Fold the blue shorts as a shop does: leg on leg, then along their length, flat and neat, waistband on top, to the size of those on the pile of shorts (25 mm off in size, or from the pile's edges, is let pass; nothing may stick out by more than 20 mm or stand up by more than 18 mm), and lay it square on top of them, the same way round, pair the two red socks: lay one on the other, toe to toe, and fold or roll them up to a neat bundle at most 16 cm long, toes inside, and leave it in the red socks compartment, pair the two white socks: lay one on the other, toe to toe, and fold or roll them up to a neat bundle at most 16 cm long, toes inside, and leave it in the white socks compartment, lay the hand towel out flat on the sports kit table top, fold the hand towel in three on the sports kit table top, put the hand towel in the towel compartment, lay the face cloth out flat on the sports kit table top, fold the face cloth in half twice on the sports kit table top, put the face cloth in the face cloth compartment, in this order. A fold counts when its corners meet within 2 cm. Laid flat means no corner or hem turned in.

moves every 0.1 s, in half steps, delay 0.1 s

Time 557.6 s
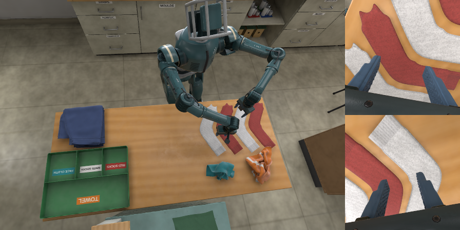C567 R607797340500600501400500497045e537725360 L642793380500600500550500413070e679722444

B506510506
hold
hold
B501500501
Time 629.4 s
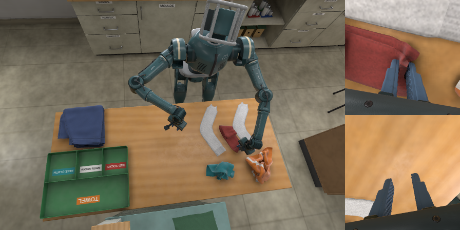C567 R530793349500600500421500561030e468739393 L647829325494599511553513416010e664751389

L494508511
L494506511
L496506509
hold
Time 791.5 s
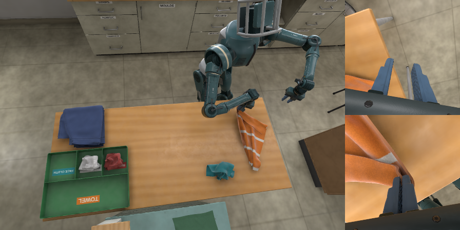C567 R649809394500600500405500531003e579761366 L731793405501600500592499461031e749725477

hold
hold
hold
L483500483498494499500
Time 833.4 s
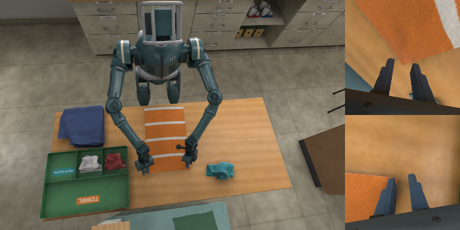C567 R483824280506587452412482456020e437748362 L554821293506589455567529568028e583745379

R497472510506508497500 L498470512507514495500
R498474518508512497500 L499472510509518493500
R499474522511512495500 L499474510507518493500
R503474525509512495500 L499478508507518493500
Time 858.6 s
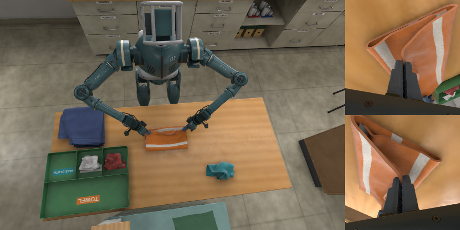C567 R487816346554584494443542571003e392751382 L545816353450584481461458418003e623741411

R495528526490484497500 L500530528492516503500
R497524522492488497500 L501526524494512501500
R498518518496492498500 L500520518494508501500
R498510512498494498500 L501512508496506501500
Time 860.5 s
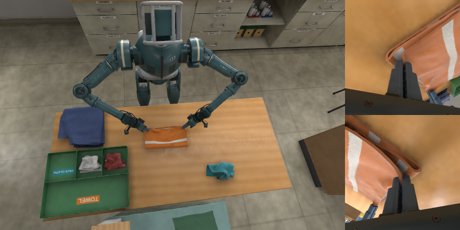C567 R484823353558582496436548560007e388754387 L546823360446582481453452426005e626745416

hold
hold
hold
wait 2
R496500503501500504500 L505500509502500496500
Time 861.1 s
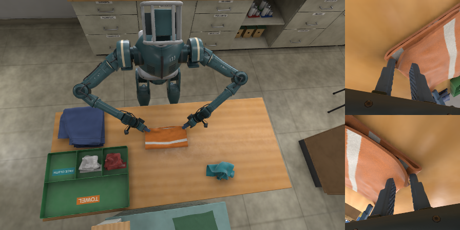C567 R484823353558582496436548560024e388754387 L546823360446582481453452426025e626745416

R489496509503500510500 L512498518505500493500
R480490516506502515500 L519490523510498487500
R474486517508504517500 L521484523514496486500
R476482513510508517500 L516482516516492484500
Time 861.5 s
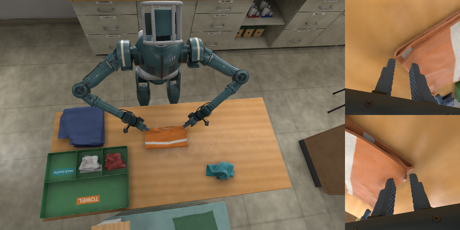C567 R481822356551586498433541562024e388752387 L549821364451586485450459424025e627744417

R485480508510514519500 L511480507514488484500
R496478503510520519500 L504478501512480483500
R502478500508524519500 L498478500510476483500
R504476499506526519500e524482473 L496476498510474481500
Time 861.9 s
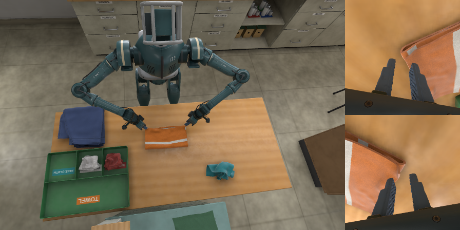C567 R479818357539592499437527572024e389749386 L551817365463592489456472415025e626740415

R509474495503526521500 L493474495510472481500
R513474494503526521500 L487474490508472483500
R515476492504526519500 L483476488508474483500
R513480494504522515500 L483478488508480485500
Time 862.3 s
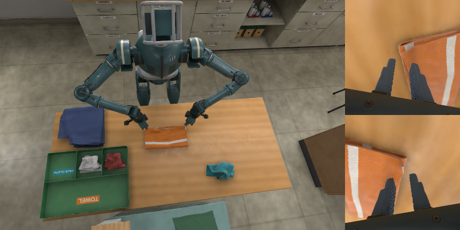C567 R481812356524597496449517584024e394746379 L549812364478597490471483406025e623737409

R511486495503514510500 L487484490505486491500
R506492497501506506500 L493492495502492496500
hold
L500500500
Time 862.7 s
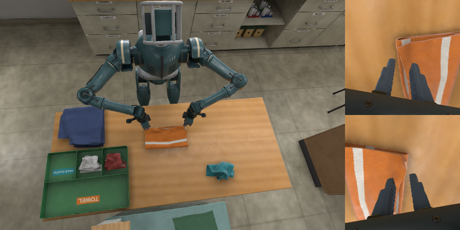C567 R482810355517598495456512589024e400745375 L547809362485598491479488403025e618735403

R500500500500500500500
R500502500500502500476 L500502498500500500476
R503506492502506502500 L497508494502496496500
R506514485503510506500 L493514491505490493500e481494475
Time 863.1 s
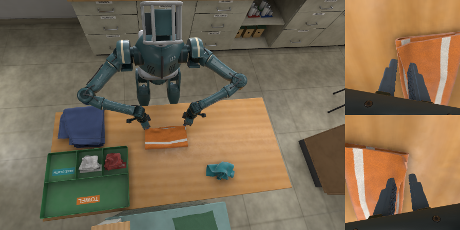C567 R482810355517598495457512589017e400745374 L547809362485599492479489403014e618735403

R509520479505516511500 L492522487507482491500
R509526477506522513500 L492528485507478489500
R507530479506524515500 L494532487508478487500
R504532482506522515500 L495532489508478487500
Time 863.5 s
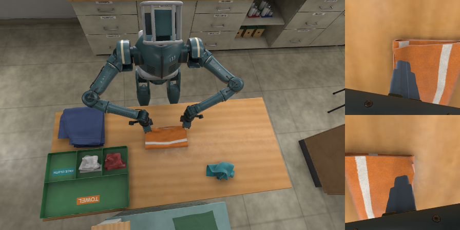C567 R484815350508600498468505595000e406746371 L545815359493600495491495401000e612735396

R503532490505520511500 L497532494505480491500
R502532496503518508500 L498534498505482495500
R500532502499516504500 L498534498502486496500
R498532504500512502500 L498534498500488498500
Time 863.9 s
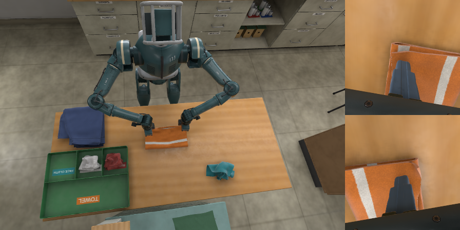C567 R485822348500600501482500598000e413749368 L545822358500600499505499400000e607738391

R496528503500510500500 L500526500500490500500
R498522504 L500516500500494500500
R498510502500504500500 L498508500
R498504500500502500500
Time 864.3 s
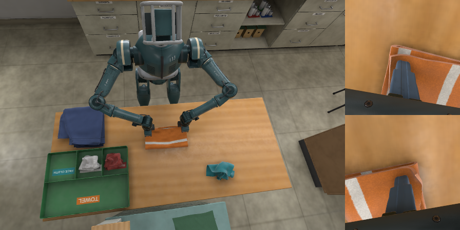C567 R484827349500600500488500599000e413752369 L544826357501600500511500401000e605742390

R500500500
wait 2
R500502500
L500502500
hold
R500502500
R500504500
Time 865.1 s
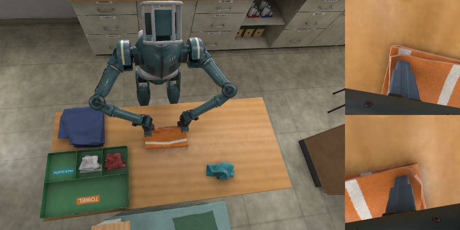C567 R484827349500600500488500599000e413753369 L544827357501600499511499401000e605742390

L500502500
hold
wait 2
L502502500
R498502504 L504502501
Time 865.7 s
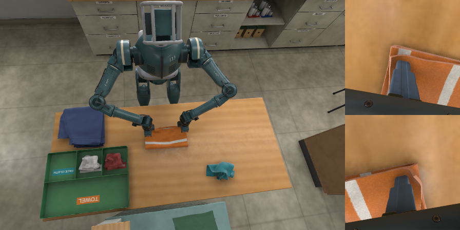C567 R484827349500600500488500599000e414753369 L544827357501600499511499401000e605742390

R495502505 L508502501
R495502505 L508502501500498500500
R496502503 L508502501
R496502503 L508502503
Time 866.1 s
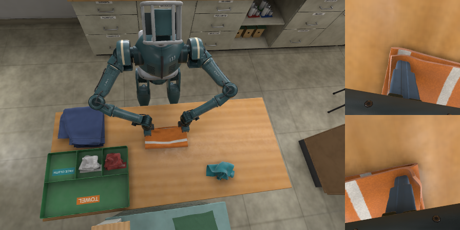C567 R484828350500600500488500599000e413753369 L545827358501600499512499401000e606742391

R496502503 L508502503
hold
hold
hold
R500496502 L500494500
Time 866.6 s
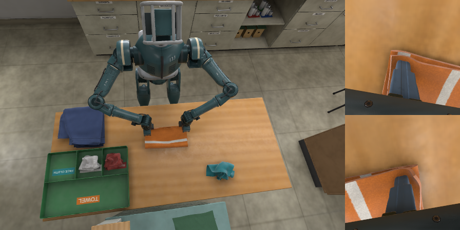C567 R483828350501600500488500599000e412753369 L546827358500600499512499401000e607742392

R500490502 L500486500
R496490503 L500478500
R491492505 L500474500
R487494510 L498472504
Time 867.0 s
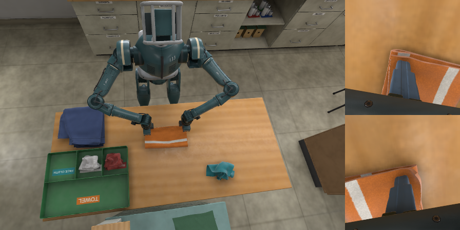C567 R482826351500600500488500599000e412752370 L546824358501600499512499401000e607741392

R484498516 L497472508
R486500516 L497476508
R488500513 L497484508
R493500505
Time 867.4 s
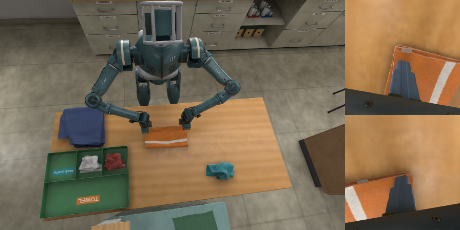C567 R479826354500600500488500599000e408752371 L546818359501600499512499401000e608738393

L500498502
hold
hold
R500504500
R500506502
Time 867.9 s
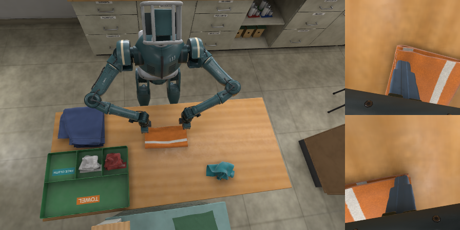C567 R479826354500600500488500599000e407752372 L546818360501600499512499401000e609737393

R502506502
R502508502
R502508502
R502508502
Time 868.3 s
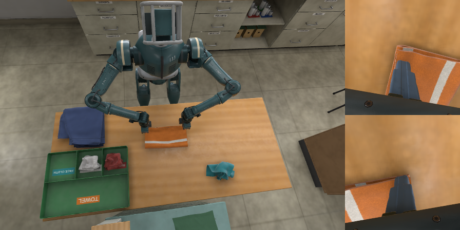C567 R479827355500600500488500599000e408752372 L546818360501600499512499401000e609737393

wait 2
R500502500
hold
R500498500500500500540 L500500500500500500540
R502482498498500500500 L498496498498500500500
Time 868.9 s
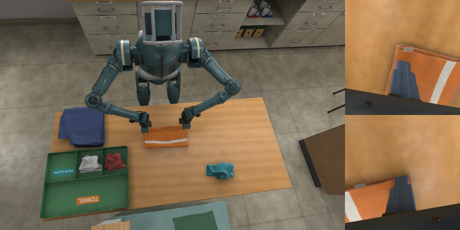C567 R479828355500600500488500599000e408753372 L546818360501600499512499401000e609737393

R503464494496500499500 L496494498496500499500
R503456492496498499500 L494492499496500499500
R507456495494498499500 L490494501494502501500
R522468499490500499500 L486494500490502501500
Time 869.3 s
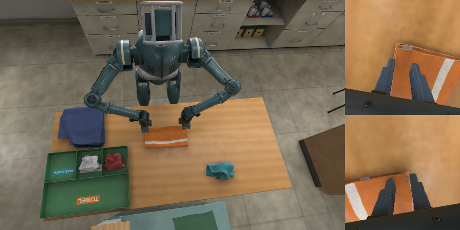C567 R480822354500600498488502599029e407750371 L545817360501600497512497401030e608737393

R534482500490502499500 L484496502488500498500
R538492501490500499500 L484498502490500499500
R534496500492500499500 L486500500494500499500
R520498501 L492500501
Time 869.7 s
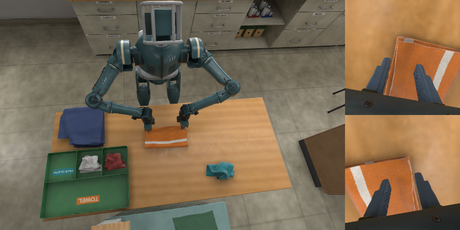C567 R486817354501600491488509599040e411749369 L542816360501599490511490401040e608737392

hold
R500500500
hold
R498502502 L500502500498500500500
R492514501494500499500 L504514499492498499500
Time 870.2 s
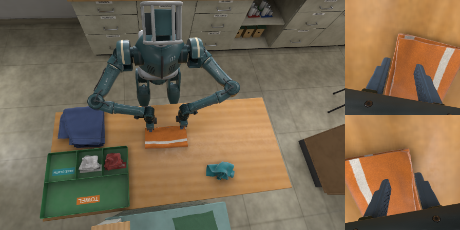C567 R488817354502599489488511599040e413749368 L541816360501599489511489401040e607737391

R486528502486500498500 L508528497488498498500
R488536502486500498500 L507534495486498498500
R492536501488500498500 L501534494488500498500
R496534498 L501536494492500499500
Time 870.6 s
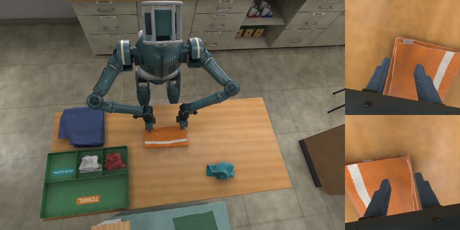C567 R486821354502598482488518598040e411751370 L542820359502598482512482402040e607739392

R499532496 L501536496e493512495
R501520496 L500524498e493506495
R500508500
hold
